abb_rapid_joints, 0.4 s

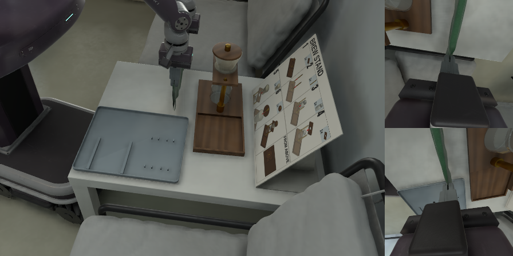R joints -40 65 6 68 0 40 -63, 451 136 132, 0 0 -100, 98 21 0, 2. L joints 20 28 50 80 0 22 -98, 412 317 133, 0 0 -100, -98 -21 0, 2. Torso joints 482. Base. Camera 743 -652 844, -18 65 -74, 94 34 6
T_ROB_R: MoveAbsJ [-39.7,65.1,6.2,68.5,0.0,40.3,-62.6], vmax, fine, tool0;
T_ROB_R: g_MoveTo 2.0;
T_ROB_L: MoveAbsJ [19.9,28.2,49.6,79.9,0.0,22.3,-97.6], vmax, fine, tool0;
T_ROB_L: g_MoveTo 2.2;
Set_torso [481.9];
Set_base [0.0,0.0,0.0];

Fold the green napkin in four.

T_ROB_R: MoveAbsJ [-39.6,65.7,5.8,67.5,-0.1,40.9,-62.7], vmax, fine, tool0;
T_ROB_R: g_MoveTo 0.0;
T_ROB_L: MoveAbsJ [19.7,28.9,49.2,79.1,0.0,22.7,-97.4], vmax, fine, tool0;
T_ROB_L: g_MoveTo 0.0;
